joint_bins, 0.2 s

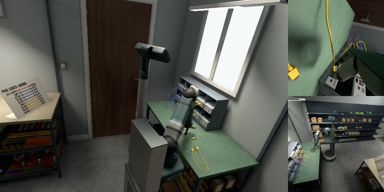R joints -32 38 119 -39 -75, 589 297 80, 84 -16 -51, 12 99 -10, 5, tips 15 32 124, 16 58 125, 7 45 63. Torso joints 637. Base. Camera -455 -565 918, 44 80 -41, 89 -44 10

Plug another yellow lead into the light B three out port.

125 133 112 138 131 0 128 128 128 128 128 128 128 128 128 128 128 128 128
